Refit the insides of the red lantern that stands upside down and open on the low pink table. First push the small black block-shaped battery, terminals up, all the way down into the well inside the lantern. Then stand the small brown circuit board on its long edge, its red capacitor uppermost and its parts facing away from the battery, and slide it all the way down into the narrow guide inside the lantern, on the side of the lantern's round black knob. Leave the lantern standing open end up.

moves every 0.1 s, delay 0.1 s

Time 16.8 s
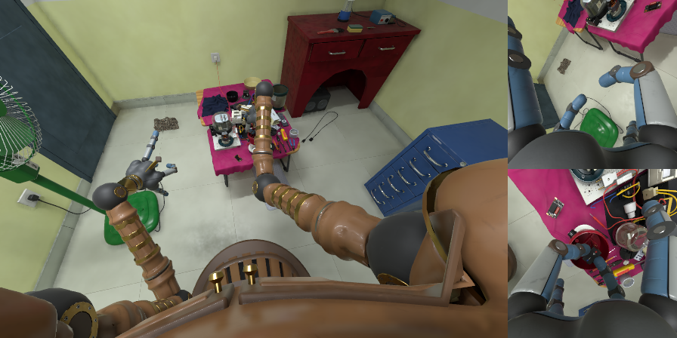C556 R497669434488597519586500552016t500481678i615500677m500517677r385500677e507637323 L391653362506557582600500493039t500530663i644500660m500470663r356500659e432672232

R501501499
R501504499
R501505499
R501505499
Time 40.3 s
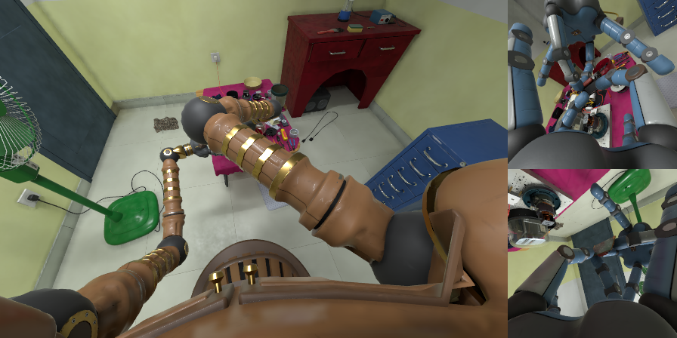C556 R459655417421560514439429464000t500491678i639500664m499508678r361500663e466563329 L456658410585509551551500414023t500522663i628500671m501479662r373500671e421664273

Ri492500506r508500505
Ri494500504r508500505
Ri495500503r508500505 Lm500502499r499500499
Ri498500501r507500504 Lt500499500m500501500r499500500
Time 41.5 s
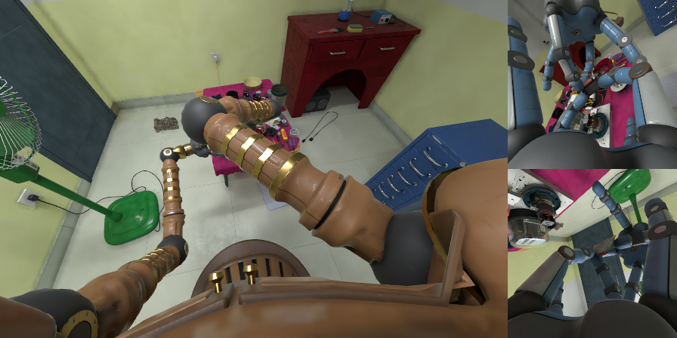C556 R459655417421560514439429464000t500491678i619500676m500509678r383500676e466563329 L456658410585509551552500414034t500527663i638500665m500473662r363500664e421664273

Ri497500501 Li505500496
Li505500496r498500498
L498499498
L486498490i502500498
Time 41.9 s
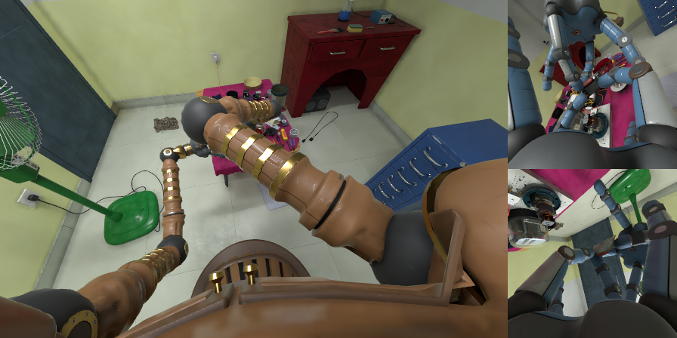C556 R459655417421560514439429464000t500491678i616500677m500509678r384500677e466563329 L456658410585509551552500414035t500527663i644500660m500472663r355500658e421664273

R503499501501500500500 L472496481i502500498
R515499508504500495500 L465495478
R528499516506500489500e503504503 L465495478i503500497
R533499518508500486500t500506497m500490495e502504502 L465495478
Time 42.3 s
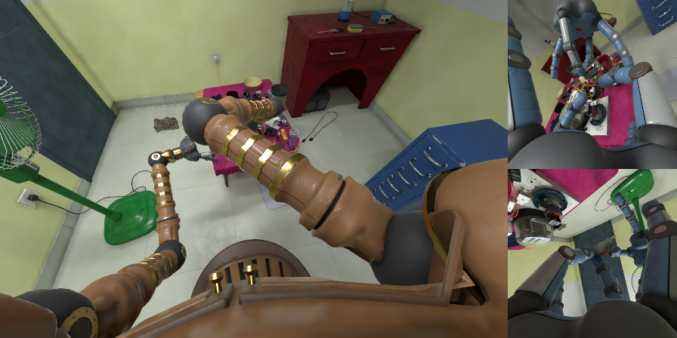C556 R464655420425564516436434461000t500491678i616500677m500509678r384500677e466564329 L443657402585509552552500415035t500527663i644500660m500472663r354500658e419665269

R533500518508500485500m500492495e501508501 L465496478
R531504517508500485500t500507496m500490494e498518496 L465495478
R529506516509500485500t500509495m500488492e496534491 L468495480
R526508514509500485500t500510494m500485491e495546485 L481496488
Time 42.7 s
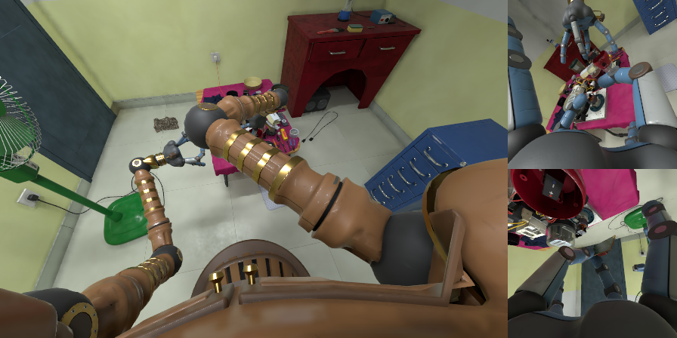C556 R479657428440577524423455454000t500492678i616500677m500508678r384500677e466567329 L427655393585509552552500415035t500527663i643500660m500472663r354500658e416666265

R525510513509500485500t500511493m500484490e497551483 L494498496
R524511513510500485500t500512493m500482489e500548484
R522510512509500487500t500513492m500481488e503543486 L501499500
R513505507506501492500e503527491
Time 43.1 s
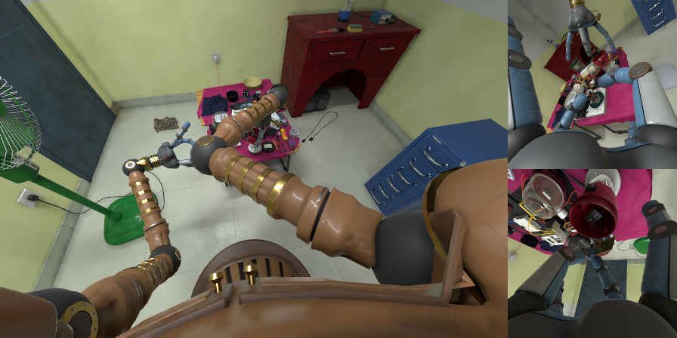C556 R490661435459584535416480449000t500492678i616500677m500508678r384500677e465587322 L424655391585509551552500414035t500527663i643500660m500472663r354500658e415666265

R504502501
Rt500510494m500484490
Rt500506496i499500500m500490494r501500501
R501501499500500500500t500505498m500492496
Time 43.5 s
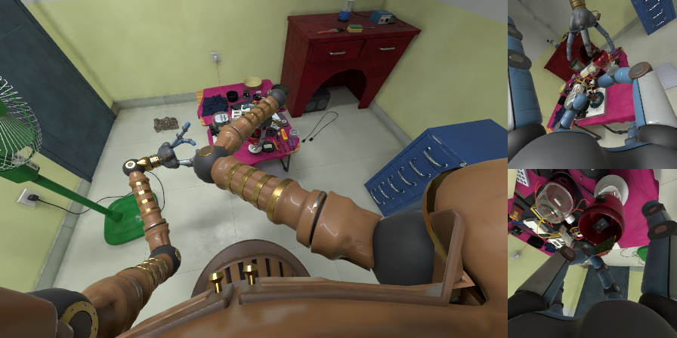C556 R492662436463585538415486449000t500492678i616500677m500508678r384500677e466594320 L424655391585509551552500414035t500527663i643500660m500472663r354500658e415666265

R500507500499500499500t500505497
R500512501498501498500
R500514500i501500500
R500513499
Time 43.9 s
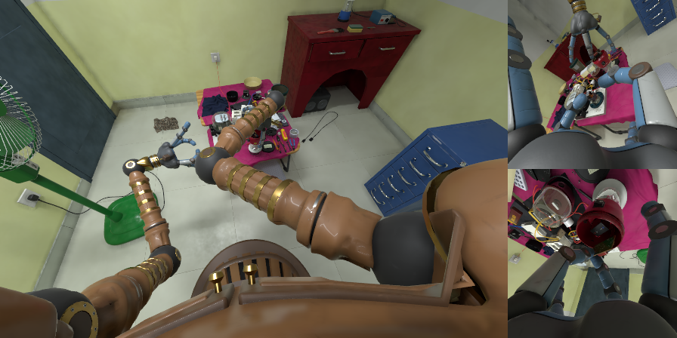C556 R492666436465586537415487450000t500492678i615500677m500509679r385500678e466596320 L424655391585509551552499414035t500527663i643500660m500472663r354500658e415666265

R500512500
R501510500e503503502
R501507499
R500503499
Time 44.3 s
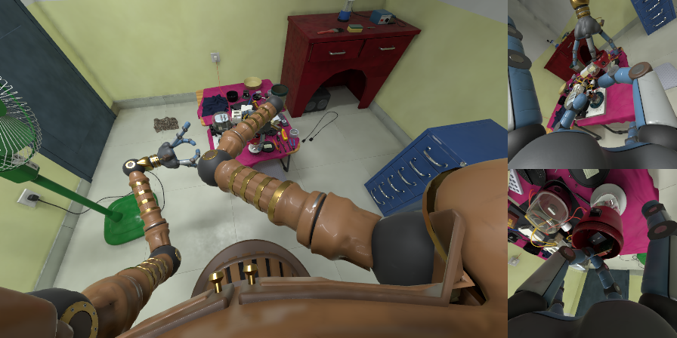C556 R492672436465586536414487450000t500492678i616500677m500508679r385500678e467598319 L424655391585509551552500414035t500527663i643500660m500472663r354500658e415666265

R501502499
R501502500
R501503500
R501502500
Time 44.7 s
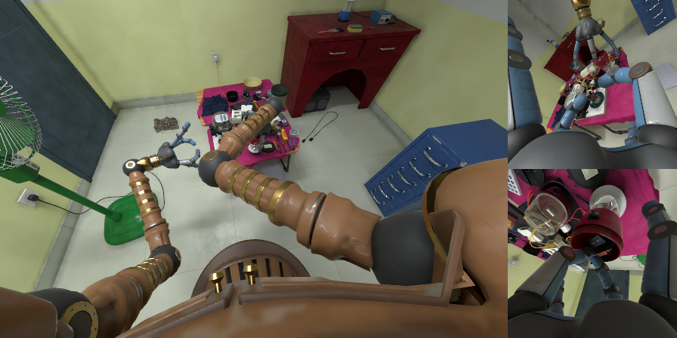C556 R492673436465586536414487450000t500491678i616500677m500508679r385500678e468599319 L424655391585509551552500414035t500527663i643500660m500472663r354500658e415666265

R500501499
R500500499
hold
hold
R501499500t500503499m500496498
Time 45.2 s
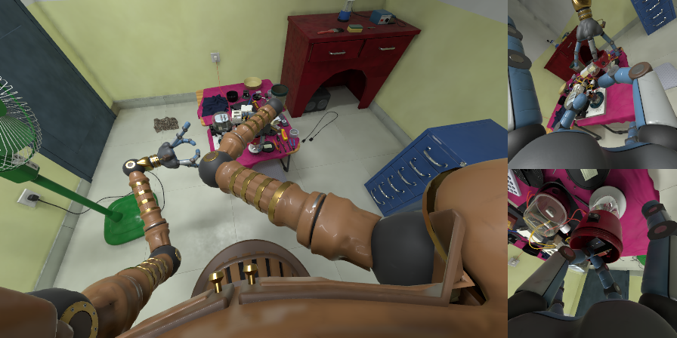C556 R492674436465586537414487450000t500491678i616500677m499508679r385500678e468600319 L424655391585509551552500414035t500527663i643500660m500472663r354500658e415666265

R502498500t500501500m500499500
Rt500499500m500501500
R501499500t500498499m500502499
hold
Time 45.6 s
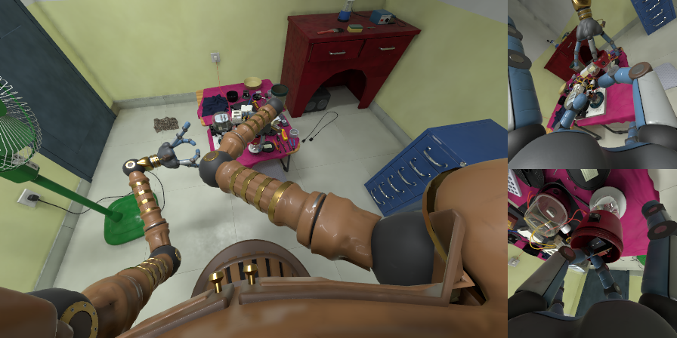C556 R493674436465586536414487450000t500490679i616500677m500509679r385500678e468600319 L424655391585509551552500414035t500527663i643500660m500472663r354500658e415666265

Rm500501500
hold
Rt500501500m500501501
R500497499
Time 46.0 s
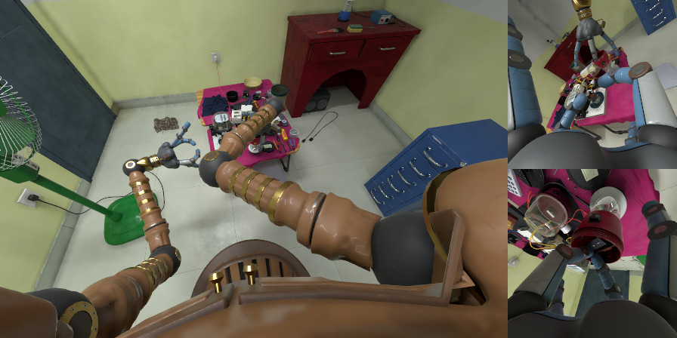C556 R493674436465586536414487450001t500489678i616500677m500510678r385500678e468600320 L424655391585509551552500414035t500527663i643500660m500472663r354500658e415666265

R500487499500499498500
R500477499501497495500e495493498
R499479497503492489500i506500497m500501500r494500497e493499491
R499486496505488482500t500499501i516500491r483500491e497520482
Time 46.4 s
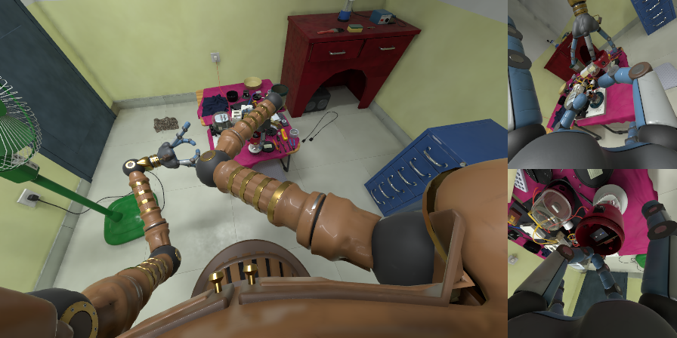C556 R492667436469588537416493447001t500490678i616500677m500511679r385500678e466598319 L424655391585509551552500414035t500527663i643500660m500472663r354500658e415666265

R498490495506486479500i520500488r483500491e504540477
R498492495506486479500i520500487r484500490e510546477
R498492495507485480500t500499500i515500489r485500489e512541479
R498492495507485480500r487500490e517541481
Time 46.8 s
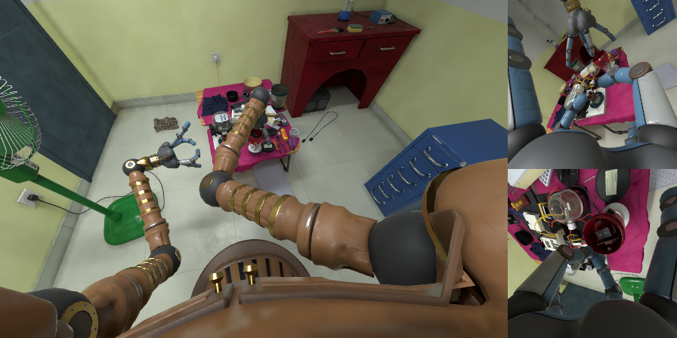C556 R492663434490591540432523431003t500489679i638500664m500511679r366500667e467611309 L424655391585509551552499414035t500527663i643500660m500472663r354500658e415666265

R498492495506486480500i506500496r491500493e524544484
R498493495506486480500r496500496e524539486
R499493495506485480500e525535487
R498493495506486481500r499500499e523530488
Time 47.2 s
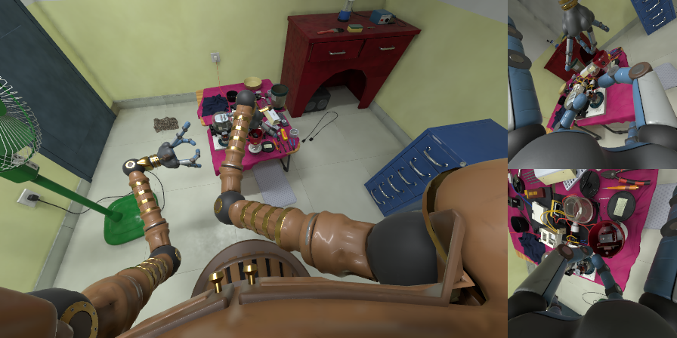C556 R491659433509587548460547421003t500488679i646500658m500511679r356500659e475629301 L424655391585509551552499414035t500527663i643500660m500472663r354500658e415666265

R499497497504492489500r497500497
Rr497500497
R501499499500500500500r495500496
R502499499500500500500
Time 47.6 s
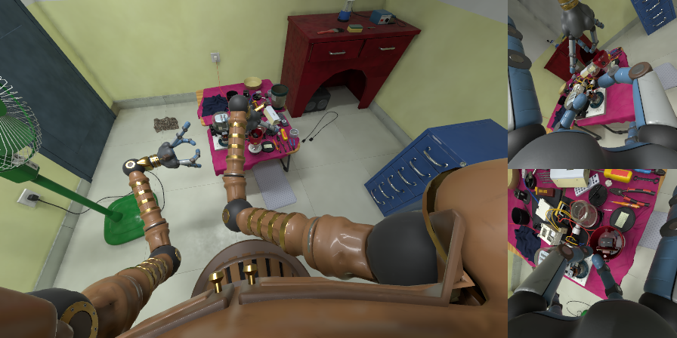C556 R491658432516583553476555420003t500488679i646500658m500511679r359500662e481637298 L424655391585509551552500414035t500527663i643500660m500472663r354500658e415666265

Rr496500497
R501500500t500507499i486501511m500503502r512501509
Rt500519494i450503529m500505504r547502527
Rt500532486i416504532m500515509r584503531
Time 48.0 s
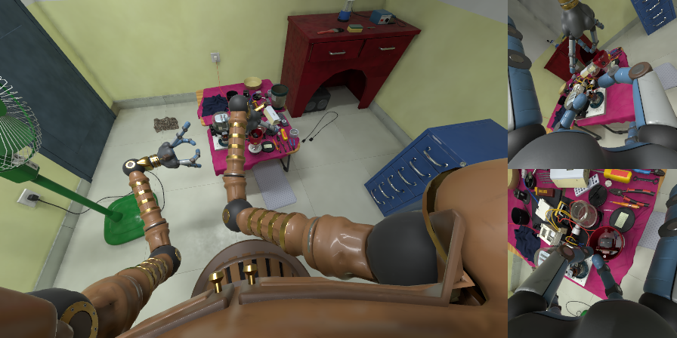C556 R491658432516583553476555420001t500492678i638500664m500513680r362500665e482637298 L424655391585509551552500414035t500527663i643500660m500472663r354500658e415666265

Rt500530485i407504520m499516508r594503520
Rt500521487i436503506
Rt500509493m500505502
Rt500503497i488501499m500499500r507500499
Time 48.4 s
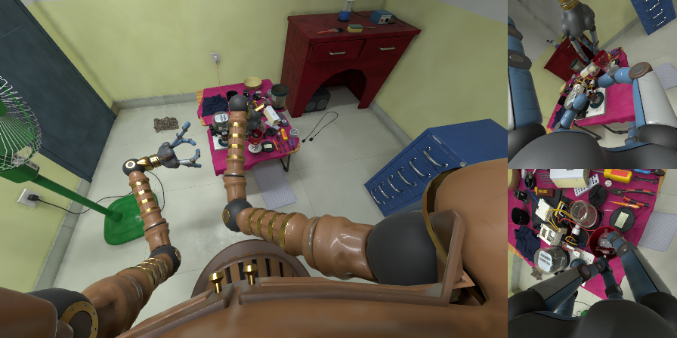C556 R491658432516583553476555420000t500523664i544505691m499531689r458504691e482637298 L424655391585509551552500414035t500527663i643500660m500472663r354500658e415666265

Rt500501500i488499495m500489494r505499496
Rt500494505i485497482m501492481r508498483
Rt500489508i489495459m501499459r509497460
Rt500480513i505496450m501502450r498497450
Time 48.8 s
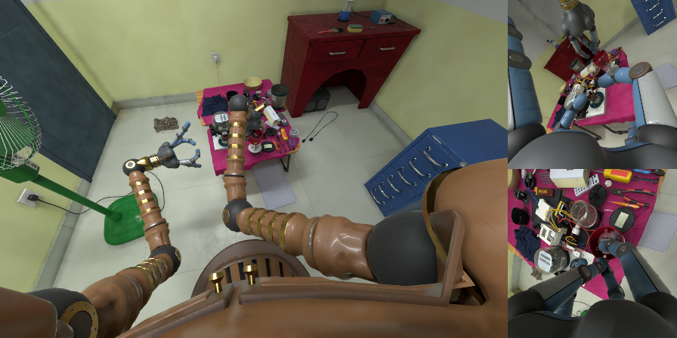C556 R491658432516583553476555420000t500525663i524503679m499529681r472502680e482637298 L424655391585509551552500414035t500527663i643500660m500472663r354500658e415666265

Rt500480513i512498463m501500457r495498460
Rt500483512i511499485m500496474r492500484
Rt500491505i506500497m500504492r494500497
Ri503500497r496500498
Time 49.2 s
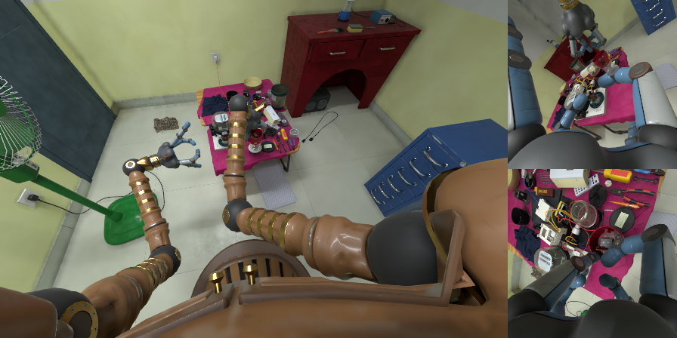C556 R491658432516583553476555420007t500506676i532500635m500532635r469500635e482637298 L424655391585509551552500414035t500527663i643500660m500472663r354500658e415666265

R501501499
R501512499m500501499
R501523500
R501526500
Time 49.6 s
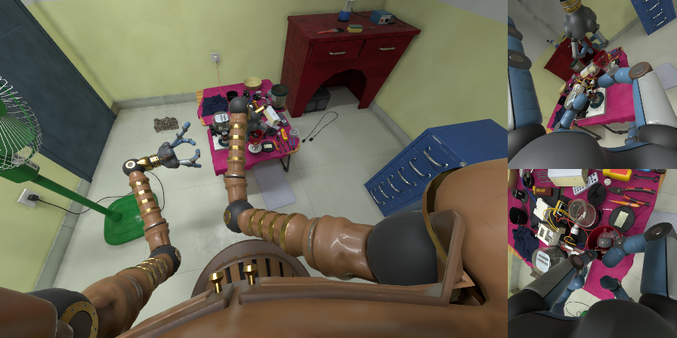C556 R491662432516583553476555420014t500500679i534500632m500534632r466500632e482638297 L424655391585509551552500414035t500527663i643500660m500472663r354500658e415666265

R500523499e506507495
R500519499e504505496
R500514499e504504498
R501508500e503502499
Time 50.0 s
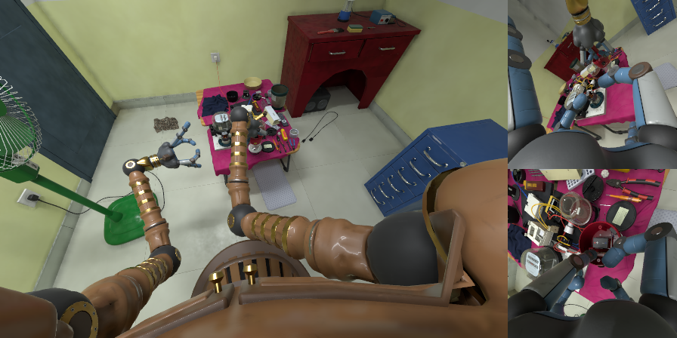C556 R491672432516583553476555420014t500500679i534500632m500534632r466500632e485642295 L424655391585509551552500414035t500527663i643500660m500472663r354500658e415666265

hold
R501499499
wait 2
R501502500
R501504500
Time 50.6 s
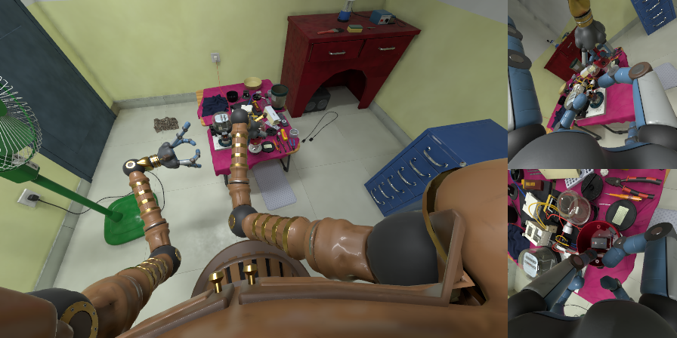C556 R491673432516583553476555420014t500500679i534500632m500534632r466500632e486643294 L424655391585509551552499414035t500527663i643500660m500472663r354500658e415666265

R500504501
R500504501
R500505500
R500504500
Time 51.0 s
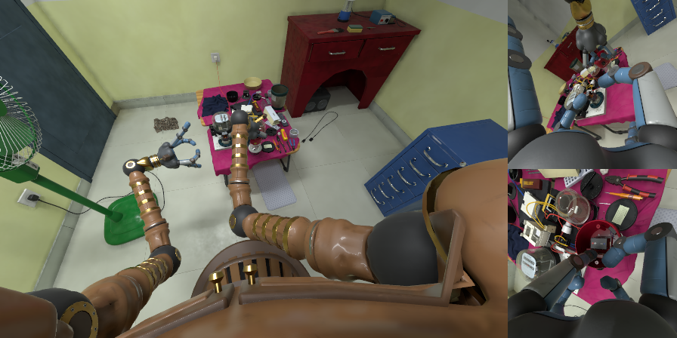C556 R491675432516583553476555420014t500500679i534500632m500534632r466500632e487643294 L424655391585509551552499414035t500527663i643500660m500472663r354500658e415666265

R500502500
hold
hold
R501497500
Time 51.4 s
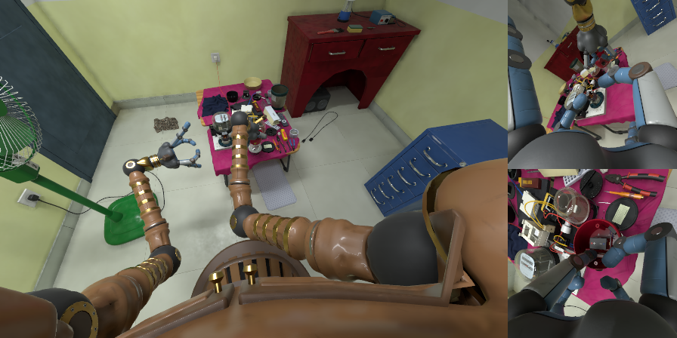C556 R491677433516583553476555420014t500500679i534500632m500534632r466500632e487644294 L424655391585509551552500414035t500527663i643500660m500472663r354500658e415666265

R502483499
R502467497e490490504
R506464488e494496499
R510469478e508509495
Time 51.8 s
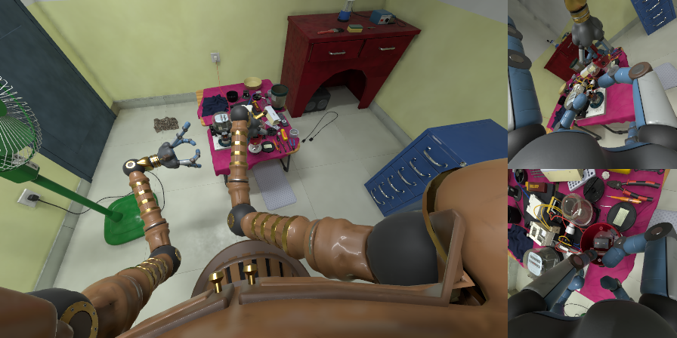C556 R491670432516583553476555420014t500500679i534500632m500534632r466500632e485642295 L424655391585509551552499414035t500527663i643500660m500472663r354500658e415666265

R513475472
R515478470
R515478469
R514480471
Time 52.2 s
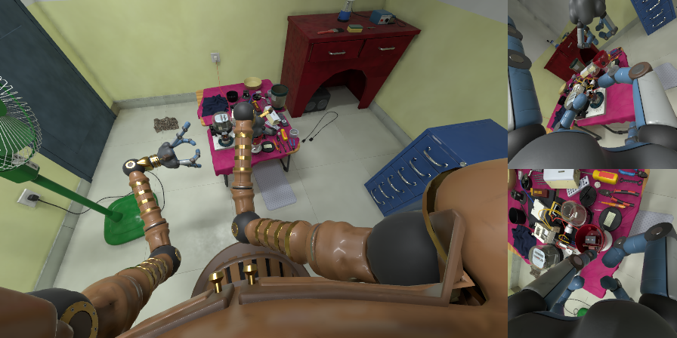C556 R497656419515583554476556421014t500500679i534500632m500534632r466500632e489646290 L424655391585509551551500414035t500527663i643500660m500472663r354500658e415666265

R509489482e500502494
R504497494
R501500499
hold
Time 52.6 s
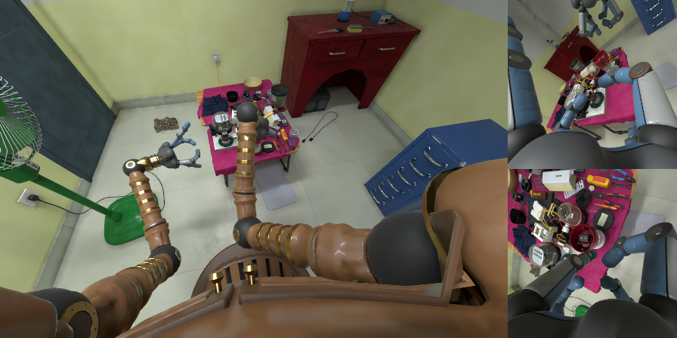C556 R500652413516583553476556420014t500500679i534500632m500534632r466500632e490649287 L424655391585509551551500414035t500527663i643500660m500472663r354500658e415666265

hold
hold
hold
hold
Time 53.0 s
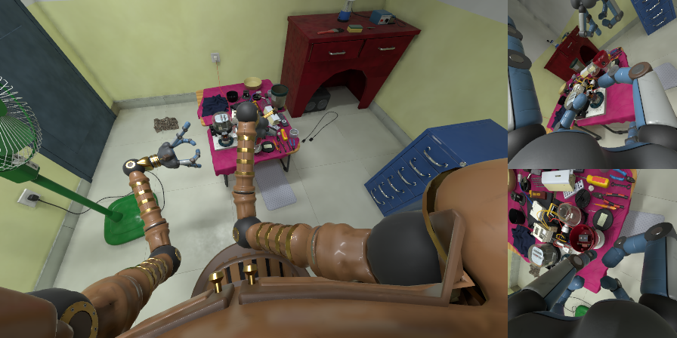C556 R500652413516583553476555420014t500500679i534500632m500534632r466500632e490648287 L424655391585509551552500414035t500527663i643500660m500472663r354500658e415666265

hold
hold
hold
hold
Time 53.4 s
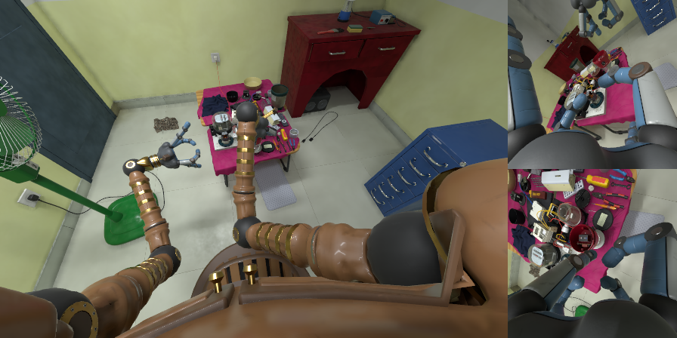C556 R500652413516583553476555420014t500500679i534500632m500534632r466500632e490648287 L424655391585509551552500414035t500527663i643500660m500472663r354500658e415666265

done
